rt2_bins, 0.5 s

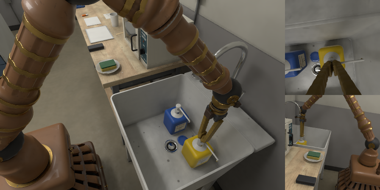R 844 -242 791, 0 0 -100, 0 -100 0, 0. Camera 411 -513 1531, 26 64 -72, 92 -39 -1

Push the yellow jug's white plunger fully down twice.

0 129 129 116 128 128 128 255
